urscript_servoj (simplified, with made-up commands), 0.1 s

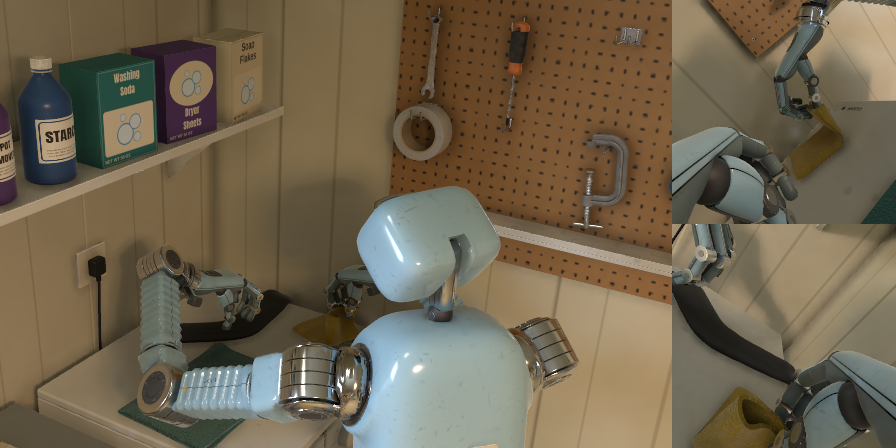R joints 49 22 -14 99 32 -81 9, 642 -43 932, 2 1 -100, 89 46 2, 5, tips 16 79 126, 24 103 126, 7 98 128, -11 96 123, -28 99 107. L joints 49 45 -2 76 86 -84 -48, 619 207 953, 4 -7 -100, -46 88 -8, 37, tips 16 -62 127, 24 -116 127, 7 -116 128, -11 -117 122, -27 -120 107. Torso joints 340. Camera -929 479 1836, 88 -28 -39, -28 -96 5
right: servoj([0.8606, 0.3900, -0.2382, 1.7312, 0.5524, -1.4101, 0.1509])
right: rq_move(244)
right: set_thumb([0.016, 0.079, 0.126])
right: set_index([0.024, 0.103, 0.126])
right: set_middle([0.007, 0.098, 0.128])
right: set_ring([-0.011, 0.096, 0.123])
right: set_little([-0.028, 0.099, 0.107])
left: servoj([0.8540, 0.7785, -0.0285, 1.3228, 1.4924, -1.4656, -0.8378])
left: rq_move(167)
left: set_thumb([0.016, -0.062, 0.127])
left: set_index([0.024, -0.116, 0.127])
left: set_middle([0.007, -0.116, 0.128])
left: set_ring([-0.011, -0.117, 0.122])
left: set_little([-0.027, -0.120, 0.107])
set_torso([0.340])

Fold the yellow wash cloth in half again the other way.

right: servoj([0.9637, 0.3620, -0.2570, 1.5520, 0.5717, -1.3840, 0.1097])
right: rq_move(255)
right: set_thumb([0.017, 0.084, 0.124])
right: set_index([0.024, 0.102, 0.126])
right: set_middle([0.006, 0.093, 0.127])
left: servoj([0.8542, 0.7782, -0.0284, 1.3217, 1.4933, -1.4662, -0.8383])
left: rq_move(168)
left: set_thumb([0.016, -0.061, 0.126])
left: set_index([0.025, -0.117, 0.127])
